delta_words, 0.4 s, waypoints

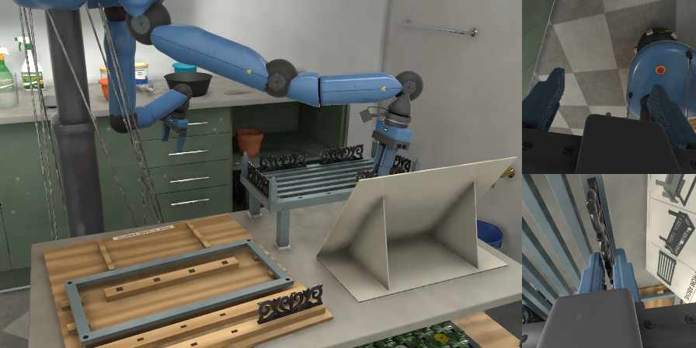R 320 468 1222, -21 97 -8, 38 1 -92, 14. L -359 660 1990, -25 97 5, 67 21 -71, 94. Base. Camera 1492, 1 37 93, 100 -2 0

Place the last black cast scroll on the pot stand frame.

R up 3 near 1 tipaway 0 open 8 L right 0 B500500500
